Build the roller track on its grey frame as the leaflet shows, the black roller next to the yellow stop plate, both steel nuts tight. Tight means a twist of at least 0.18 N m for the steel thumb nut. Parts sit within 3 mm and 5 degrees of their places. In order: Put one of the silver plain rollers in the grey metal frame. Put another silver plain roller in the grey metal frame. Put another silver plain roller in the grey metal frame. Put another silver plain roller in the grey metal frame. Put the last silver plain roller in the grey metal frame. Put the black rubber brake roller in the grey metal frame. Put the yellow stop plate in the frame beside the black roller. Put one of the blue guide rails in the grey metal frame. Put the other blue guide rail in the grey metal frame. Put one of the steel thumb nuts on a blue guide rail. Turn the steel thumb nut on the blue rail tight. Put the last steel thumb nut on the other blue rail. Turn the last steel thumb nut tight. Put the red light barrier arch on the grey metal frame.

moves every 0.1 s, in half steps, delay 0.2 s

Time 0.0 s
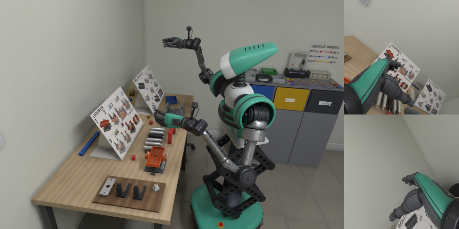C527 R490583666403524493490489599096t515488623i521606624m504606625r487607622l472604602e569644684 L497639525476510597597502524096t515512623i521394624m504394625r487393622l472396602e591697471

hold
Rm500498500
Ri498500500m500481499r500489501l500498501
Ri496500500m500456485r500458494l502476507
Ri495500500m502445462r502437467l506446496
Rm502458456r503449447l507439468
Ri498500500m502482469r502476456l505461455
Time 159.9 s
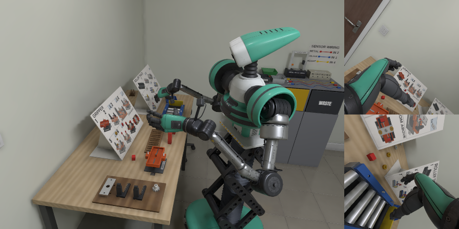C527 R489675633513579560401504516085t515495625i524595626m506595625r490541566l478539560e581669614 L493614475465510593594502535096t515512623i521394624m504394625r487393622l472396602e596666427

R399514477477502523500t500511500i500488500m500488500
R398520491478502522500t500513500i500489500m500488500
R403526503477502519500t500511500i500490500m500495500
R414528512480500514500t500508500i500495500m500495500
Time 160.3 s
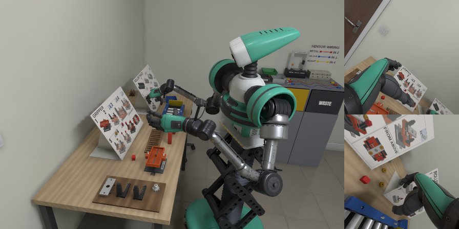C527 R471677627502588547402492518056t515510625i524581626m506581625r490541566l478539560e568672609 L492614475465510593594502535096t515512623i521394624m504394625r487393622l472396602e596666427

R425528516483498509500t500502500i500497500m500496500
R435524515485496505500t500499500m500499500
R442524515486496503500t500504499i500496499m500497499r500500499l501500499
R450522514488496504500t500502500i500499500m500499500l501500500
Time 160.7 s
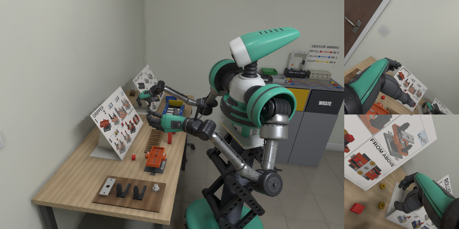C527 R454683629495594535403488520040t515519625i524574626m506574625r490541566l478539560e557670607 L492614475465510593594502535096t515512623i521394624m504394625r487393622l472396602e596666427

R452522514489496503500t500504500i500498500m500498500
R452522514490496501500t500499500i500501500m500500501
R452522514488496500500t500499500i500501500
R453522512488496500500
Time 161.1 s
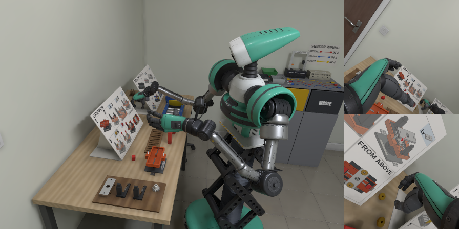C527 R443687631494596527402488519036t515522624i524572625m506573625r490541566l479539559e549667607 L492614475465510593594502535096t515512623i521394624m504394625r487393622l472396602e596666427

R452522511488494500500
R448522509488494500500m500500499
R447524508487494499500
R446524501484492500500
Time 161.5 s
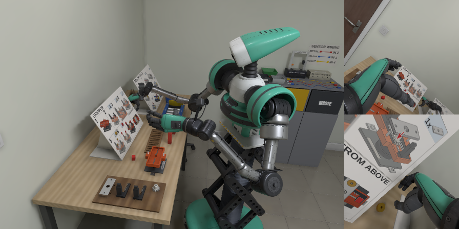C527 R433692633494598519402491517038t515520624i524573625m506573626r490541566l479539559e540662606 L492614475465510593594502535096t515512623i521394624m504394625r487393622l472396602e596666427

R448524494482488499500
R453520488482486499500
R467516485484488500500
R481510489488492500500
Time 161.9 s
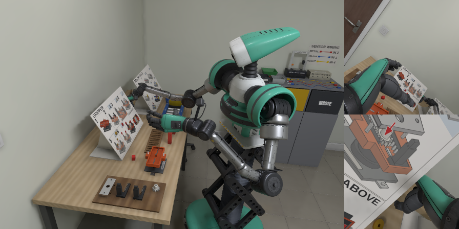C527 R423697632495600507401494511038t515520624i524573625m506573625r490541566l479539559e529654605 L492614475465510593594502535096t515512623i521394624m504394625r487393622l472396602e596666427

R492506493
hold
hold
hold
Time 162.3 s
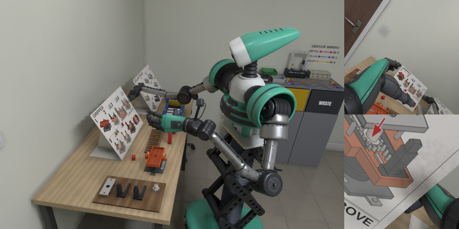C527 R419699630495600500400495507038t515520624i524573625m506573625r490541566l479539559e525650604 L492614475465510593594502535096t515512623i521394624m504394625r487393622l472396602e596666427

hold
R504504500t500498500i500502500m500502500
R508510502t500497500i500503500m500503500
R511516502t500497500i500503500m500503500
R508518502
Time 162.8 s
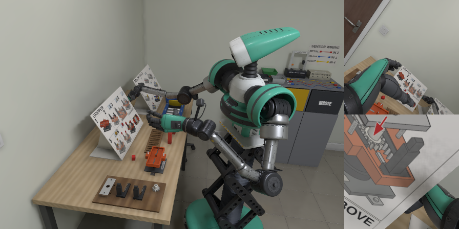C527 R420700630495600500400495507041t515519624i524575625m506575625r490541566l479539559e526651604 L492614475465510593594502535096t515512623i521394624m504394625r487393622l472396602e596666427

R504520500
R503520499
R501520498
R501518498
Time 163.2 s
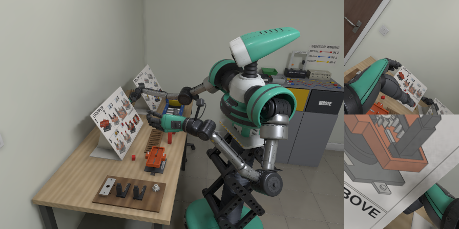C527 R421704631495600500400495507044t515517624i524576625m506576625r490541566l479539559e527652604 L492614475465510593594502535096t515512623i521394624m504394625r487393622l472396602e596666427

R500516500
R500510500
R502508501
hold
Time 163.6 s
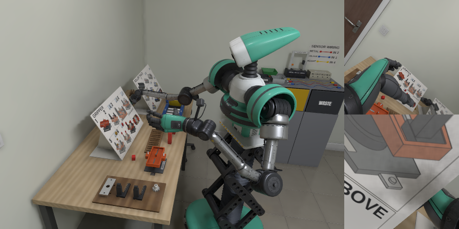C527 R421706631495600500400495507045t515517624i524576625m506576625r490541566l479539559e526652604 L493614475465510593594502535096t515512623i521394624m504394625r487393622l472396602e596666427

hold
Rt500503500i500497500m500498500
Rt500509500i500492500m500492500
Rt500512500i500488500m500489500
Rt500512500i500488500m500489500
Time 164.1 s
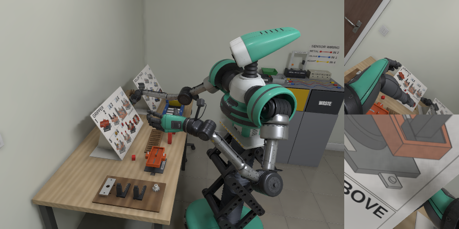C527 R421706631495600500400495507041t515518624i524573625m506574625r490541566l479539559e526652604 L493614475465510593594502535096t515512623i521394624m504394625r487393622l472396602e596666427

Rt500511500i500494500m500496500
Rt500505500i500496500m500495500
Rt500505500
Rt500505499i500497500m500499500
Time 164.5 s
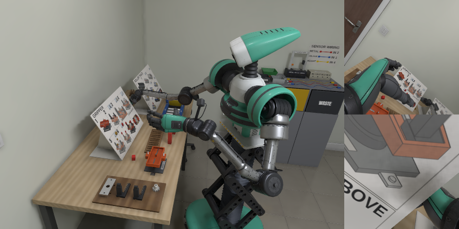C527 R421706631495600500400495507022t515527625i524563626m506565625r490541566l479539559e526652604 L493614475465510593594502535096t515512623i521394624m504394625r487393622l472396602e596666427

Rt501513496i499495498m500496498r500500498l500501498
Rt501520494i498492497m500493497r500500497l500500497
Rt501517495m500493497
Rt501516495m500492497r500500497l501500498
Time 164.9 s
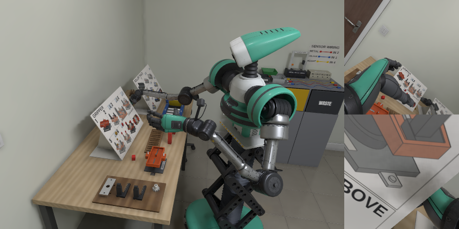C527 R421706631495600500400495507016t516530624i523559625m506563625r490541564l479539558e526652604 L493614475465510593594502535096t515512623i521394624m504394625r487393622l472396602e596666427

Rt501517495i499493498r500500497l501501498
Rl501501498
Rr500500497l500500498
Rt501516495l500500498
R500504500
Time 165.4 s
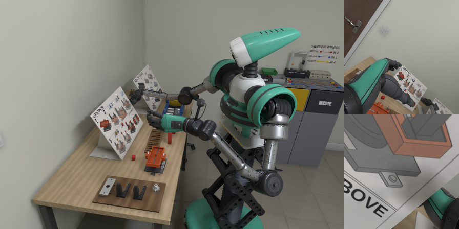C527 R421706631495600500400495507016t516530624i523559625m506563625r490541561l479540555e527652604 L493614475465510593594502535096t515512623i521394624m504394625r487393622l472396602e596666427

R500500500t500514496i499495498r500501497l500501498
R500494500
R500488500t500511497i500496499m499494498
R500484500t500509498i500497499m499495498r499501499l500501499
R500484500
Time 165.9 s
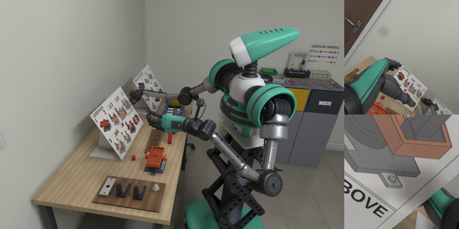C527 R421706631495600500400495507016t515530624i523559625m506563625r490541557l479541552e527652604 L492614475465510593594502535096t515512623i521394624m504394625r487393622l472396602e596666427

R500490500r499501499
R500494500r500501499
hold
hold
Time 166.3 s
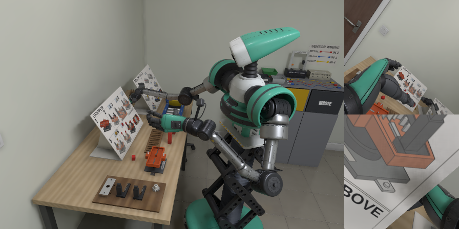C527 R421704631495600500400495507016t515530624i524559625m505563625r490542556l478542551e527652604 L492614475465510593594502535096t515512623i521394624m504394625r487393622l472396602e596666427

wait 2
R507496500
R514494499t499508498
R524490498
R530488497
